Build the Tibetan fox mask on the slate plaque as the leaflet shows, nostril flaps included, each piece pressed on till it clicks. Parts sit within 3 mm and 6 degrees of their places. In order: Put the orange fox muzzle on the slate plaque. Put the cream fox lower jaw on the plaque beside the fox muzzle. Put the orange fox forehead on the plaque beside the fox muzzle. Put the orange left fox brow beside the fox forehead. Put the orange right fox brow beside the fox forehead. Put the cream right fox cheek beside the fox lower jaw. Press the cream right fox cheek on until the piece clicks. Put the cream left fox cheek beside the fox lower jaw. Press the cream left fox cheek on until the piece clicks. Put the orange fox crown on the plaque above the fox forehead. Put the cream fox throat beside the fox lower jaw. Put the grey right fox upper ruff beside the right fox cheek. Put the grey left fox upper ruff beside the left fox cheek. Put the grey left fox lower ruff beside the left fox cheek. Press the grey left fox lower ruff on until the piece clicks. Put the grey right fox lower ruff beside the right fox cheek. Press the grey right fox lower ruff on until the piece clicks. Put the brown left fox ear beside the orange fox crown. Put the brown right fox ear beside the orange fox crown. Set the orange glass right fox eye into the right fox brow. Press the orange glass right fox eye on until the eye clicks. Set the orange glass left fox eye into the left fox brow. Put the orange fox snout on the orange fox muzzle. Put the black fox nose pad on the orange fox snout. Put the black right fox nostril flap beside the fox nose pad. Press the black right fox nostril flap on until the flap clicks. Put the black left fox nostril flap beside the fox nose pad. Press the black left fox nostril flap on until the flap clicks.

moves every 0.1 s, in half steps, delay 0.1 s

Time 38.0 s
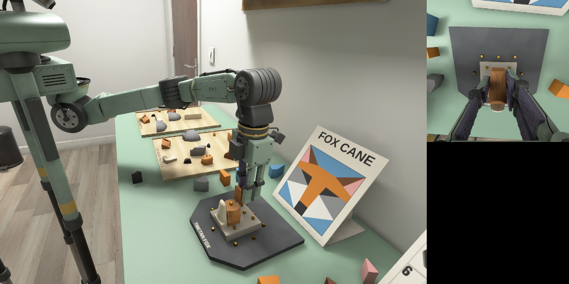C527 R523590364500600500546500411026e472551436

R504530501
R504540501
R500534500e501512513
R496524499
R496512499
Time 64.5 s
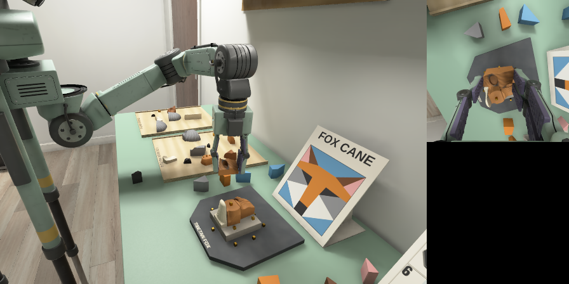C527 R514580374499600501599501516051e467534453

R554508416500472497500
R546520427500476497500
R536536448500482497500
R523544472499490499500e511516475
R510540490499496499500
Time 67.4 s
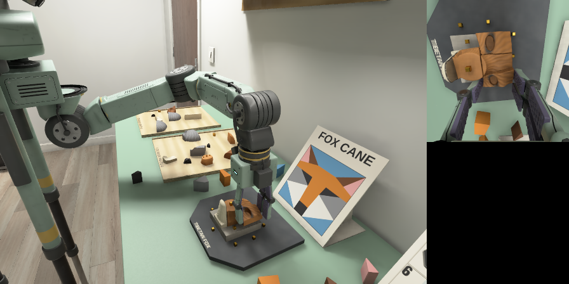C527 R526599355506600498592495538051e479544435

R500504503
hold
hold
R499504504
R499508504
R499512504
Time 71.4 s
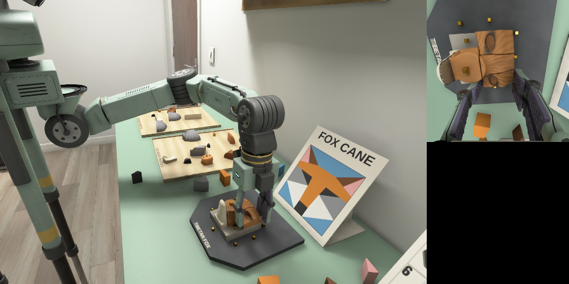C527 R526601355502600497592499539051e479547435

hold
hold
R500496500
R500474500
R499448501e493472493
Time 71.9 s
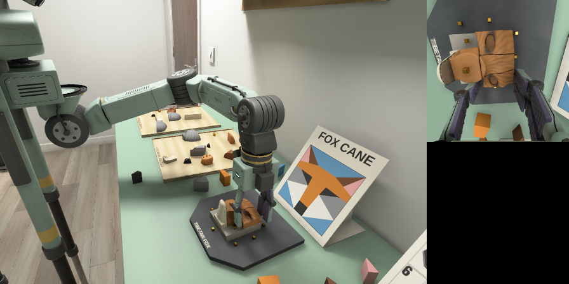C527 R526600355502600497592499539057e479546435

R494424508500502500500e487460496
R490416518500504500500e483458506
R483428537501508501500
R474452554501512501503
R463478573500516503500
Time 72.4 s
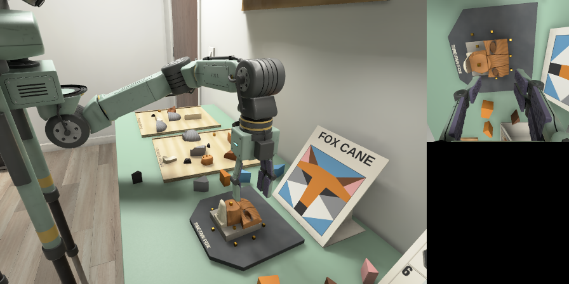C527 R523582361502600497594499535057e474537440

R454494590500520503496e463500587
R450504600500522503500e454504596
R448506599501522504500e453512592
R447506600500522506500e448518590
R448506601501522504500e443520584
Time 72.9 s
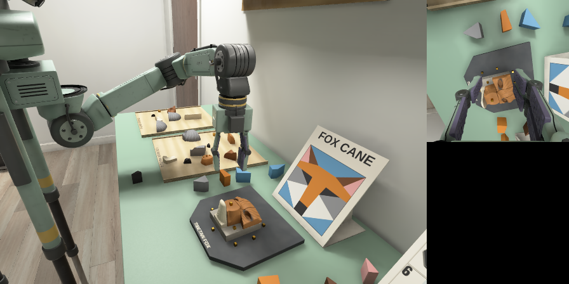C527 R512581383500600497598500519054e465538460

R447508603501524504500e439522580
R448506601501524504500e436526575
R447506603501522504500e429522570
R448508601501522504500e415502564
R447506600503522506500e411496557
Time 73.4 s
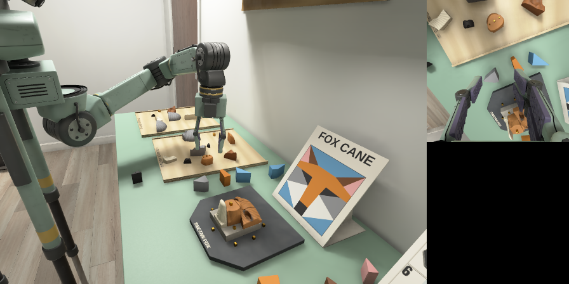C527 R497582412497600497600503496054e443544485

R447506603503524506500e403496553
R448506601501524504500e402496543
R450506600501522504500e398490536
R447506600501522504500e397492529
R447506600503522503500e405504523
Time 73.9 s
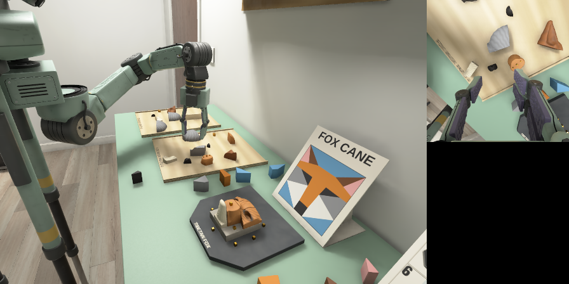C527 R484584437494600499597505477054e421543495

R448506601503522503500e401498516
R450504600503522503500e402496509
R448504601503522503500e404488499
R448506601503524503500e410494497
R450504600503522503500e414488490
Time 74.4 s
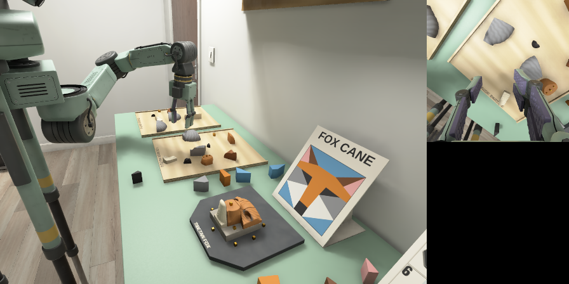C527 R469585466492600502589508456054e390542499

R448504601503522503500e421498488
R448504599503522503500e432510491
R447506603503524503500e431498484
R448506601504524501500e438496483
R450504600504522501500e448510487
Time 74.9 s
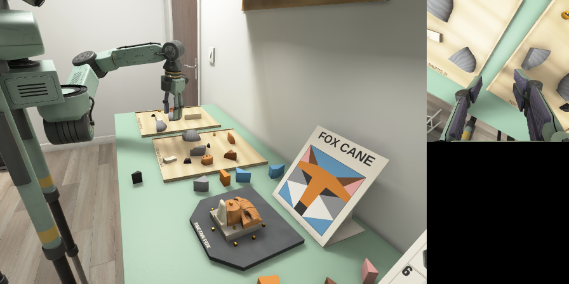C527 R457586491491599505579510440054e374542496

R448506601504522501500e453504484
R448506601504522501500e459492481
R450506597504522501500e466498486
R451512599504522501500e475514494
R458526586503520500500e480526500
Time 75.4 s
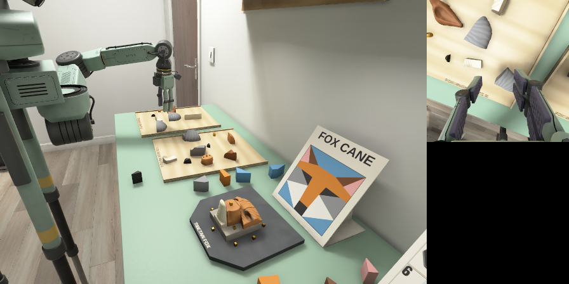C527 R443588517491599509565512425054e361543492

R468538565503516500500e482528501
R480544539503510500500
R494540517
R500526503
hold
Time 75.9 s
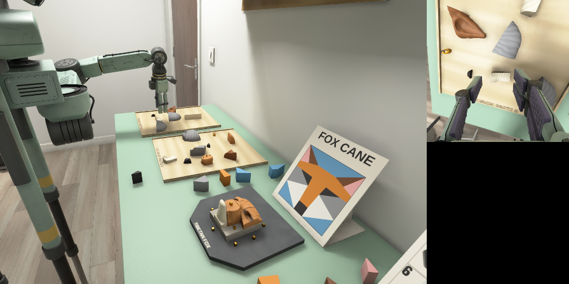C527 R435598532492599511556514418054e357551492

hold
hold
R501520501
R501538501
R501548501e501518504
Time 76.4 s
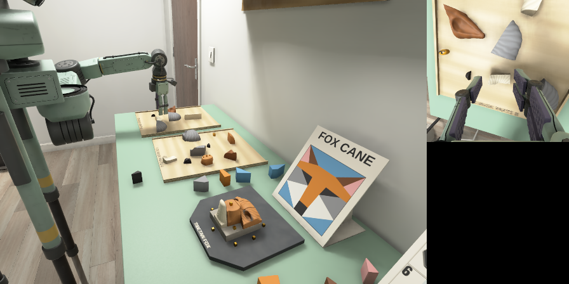C527 R435599532492599512556514418054e357551493

R500540500
R500524497
R501510499
R500502500
hold
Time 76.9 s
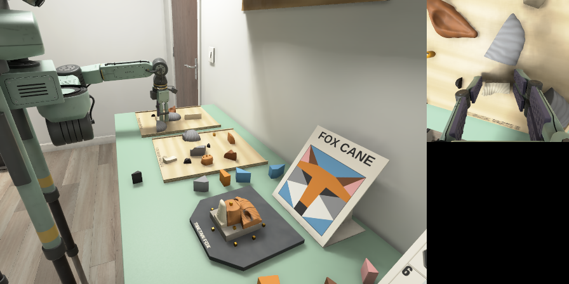C527 R436608532492599512556514418054e356555493

R499500501500500500482
hold
hold
hold
hold
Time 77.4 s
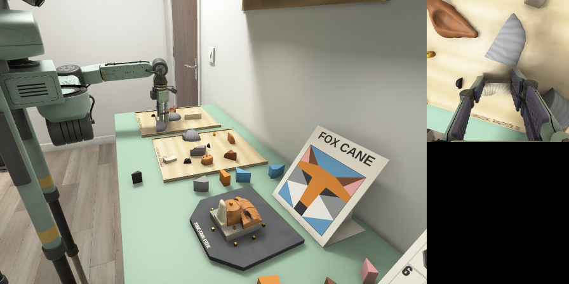C527 R435608532492599512556514418045e356555493

hold
hold
hold
R500476500
R501450499
R504434490500504500500e510464496
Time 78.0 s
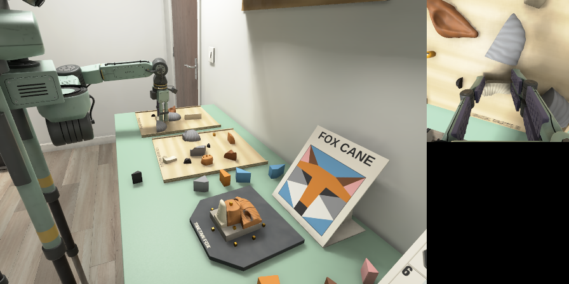C527 R435605533492599512556514418044e356553493

R509434477500506503500e509462494
R520444452500512503500e510468496
R534460427501520501500e509476497
R540478410501524501500e511482500
R543486401500526500500e517486503
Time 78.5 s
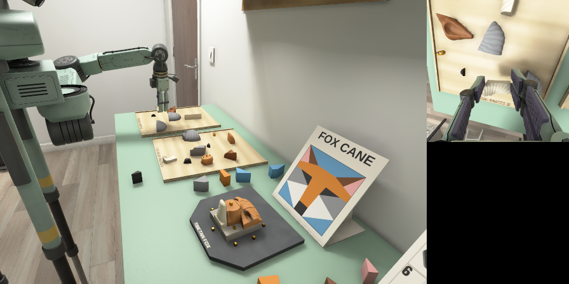C527 R441591520493599514546516413044e359545492

R545492397500528500500e521486504
R545492397500528500500e530486507
R545492400500528500500e538486510
R546492398500528500500e547482510
R543494398501526501500e552480510
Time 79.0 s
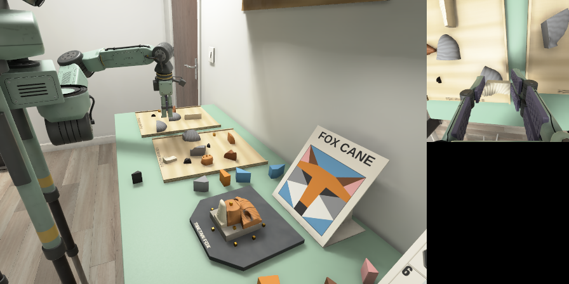C527 R451588496496598517525517405044e365542493

R545492397501528501500e561480510
R545492400500528500500e566478508
R545492397500528500500e575476505
R545494397500526500500e581474502
R546492396500528500500e596492506
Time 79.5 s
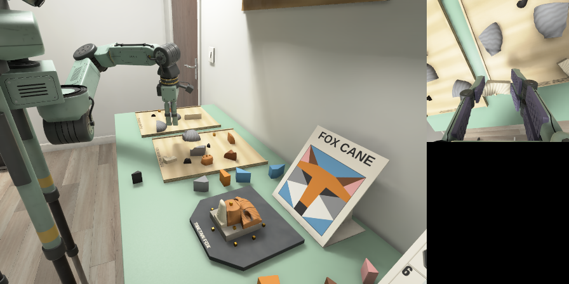C527 R463586469499598520500520402044e381536495

R545492400500528500500e606506508
R546492398501528499500e608496495
R545492400501526499500e605484481
R543492398501526499500e615502480
R543492398500528500500
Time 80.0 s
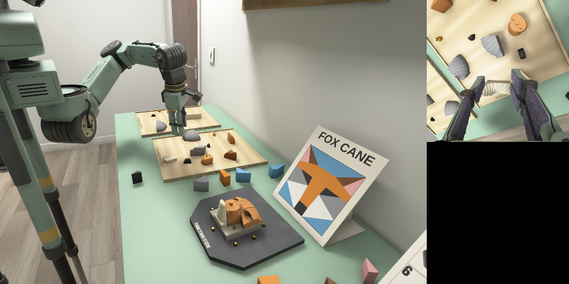C527 R474584442505598521475522405044e409532494

R543492401500528500500
R546492398500528497500
R546492396500528497500e608506444
R545492397501526499500e605510438
R545492400501526499500e590500431
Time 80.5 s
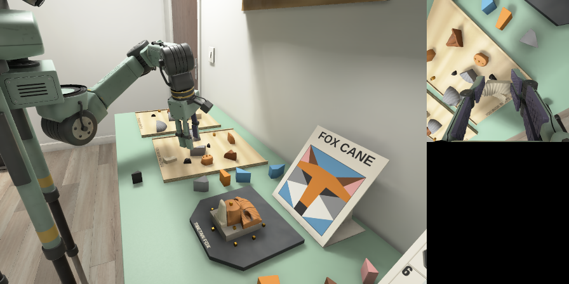C527 R486582414511597520452523415044e439532482

R545492400500528497500e574488427
R545490397500528497500e568488421
R543492398500528497500e561492420
R546492398501528496500e567514417
R545492400501528496500e567526417
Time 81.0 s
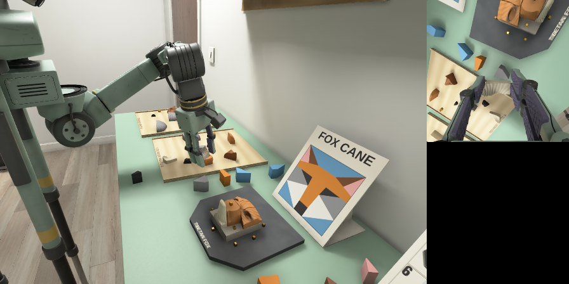C527 R498579387516597518433524430044e460530461

R545492400500528497500
R545492400500528497500
R545496400500528497500
R542510408499524496500e527508422
R537524418499522496500e522512434
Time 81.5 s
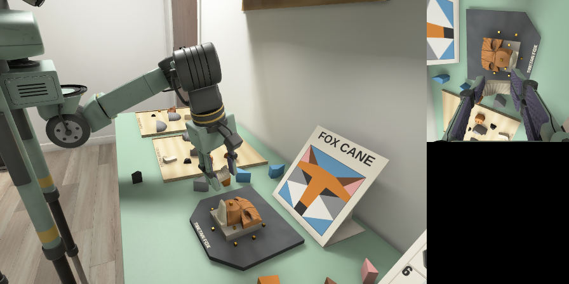C527 R509577360521597515418526449044e474535437

R526542444500516497500e517520458
R517556469500510497500e514526480
R510554490
R501544499
R499524501
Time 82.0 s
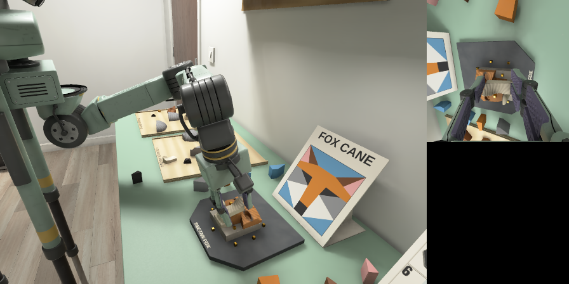C527 R515589346525596512413528460044e479540426

R501510501
R501500501
hold
hold
R499502499
R499508496499500501500
